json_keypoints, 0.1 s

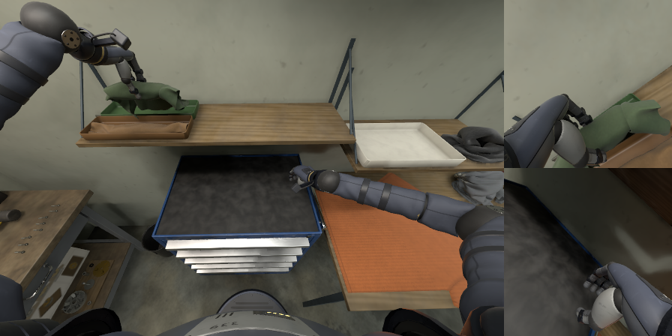R 567 -188 1047, 15 5 -99, 94 30 15, 38, tips 15 21 124, 21 73 126, 4 73 125, -12 73 121, -27 75 109. L 676 353 1421, 25 0 -97, -97 0 -25, 39, tips 19 -2 124, 21 -57 127, 7 -55 128, -12 -54 122, -28 -88 110. Base. Head 0 49. Camera 129 1 1647, 66 0 -75, 0 -100 0
{"right": {"points": [549.4, -193.9, 1165.8, 539.7, -196.9, 1042.8, 594.0, -179.7, 1051.6], "thumb": [15.0, 20.5, 124.1], "index": [21.0, 73.2, 125.5], "middle": [3.8, 73.2, 125.0], "ring": [-12.1, 73.4, 121.2], "little": [-27.1, 75.5, 109.4]}, "left": {"points": [645.9, 353.3, 1537.2, 647.6, 353.4, 1413.6, 704.5, 353.5, 1428.4], "thumb": [19.0, -2.3, 124.4], "index": [21.4, -57.2, 127.4], "middle": [7.4, -54.9, 127.7], "ring": [-12.4, -53.6, 122.2], "little": [-28.1, -87.6, 109.7]}, "base": [0.0, 0.0, 0.000], "head": [0.001, 0.849]}

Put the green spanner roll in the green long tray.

{"right": {"points": [549.1, -194.5, 1166.0, 539.5, -197.4, 1043.0, 593.7, -180.3, 1051.8], "thumb": [15.1, 20.5, 124.0], "middle": [4.1, 73.3, 124.9], "ring": [-12.1, 73.5, 121.1], "little": [-27.0, 75.7, 108.9]}, "left": {"points": [648.6, 362.3, 1537.1, 657.1, 362.5, 1415.4, 699.4, 362.7, 1426.2], "thumb": [18.1, -45.8, 116.3], "index": [19.1, -31.7, 116.5], "middle": [5.3, -40.0, 120.5], "ring": [-12.2, -49.4, 119.9], "little": [-27.7, -89.6, 108.7]}, "head": [0.001, 0.848]}
